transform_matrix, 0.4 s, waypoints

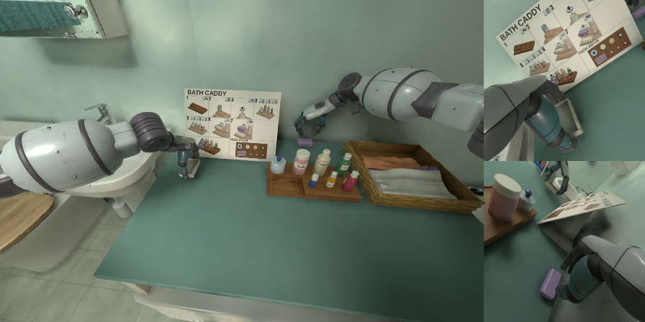R 928 -398 77, 19 -4 -98, 20 98 0, 36, tips 21 30 153, 30 86 154, 5 86 155. L 766 148 56, 0 0 -100, -97 23 0, 86, tips 21 -4 153, 30 -110 155, 6 -110 155. Base. Head -6 41. Camera 240 -8 527, 75 -7 -66, -10 -100 0
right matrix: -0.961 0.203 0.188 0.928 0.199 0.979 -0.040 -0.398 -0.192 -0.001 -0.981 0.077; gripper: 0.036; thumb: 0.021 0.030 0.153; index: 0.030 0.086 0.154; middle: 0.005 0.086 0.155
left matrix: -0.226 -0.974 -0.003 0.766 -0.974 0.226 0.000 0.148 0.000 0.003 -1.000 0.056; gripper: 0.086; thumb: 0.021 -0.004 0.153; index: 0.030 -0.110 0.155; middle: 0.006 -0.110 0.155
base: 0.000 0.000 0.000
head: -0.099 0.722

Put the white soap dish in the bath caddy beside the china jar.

right matrix: -0.961 0.203 0.188 0.928 0.199 0.979 -0.041 -0.398 -0.192 -0.002 -0.981 0.077; thumb: 0.022 0.029 0.153; index: 0.030 0.087 0.154; middle: 0.005 0.086 0.154
left matrix: -0.666 -0.746 0.003 0.736 -0.746 0.666 0.005 0.077 -0.005 0.001 -1.000 0.074; gripper: 0.071; thumb: 0.021 -0.015 0.154; index: 0.030 -0.104 0.155; middle: 0.006 -0.106 0.154
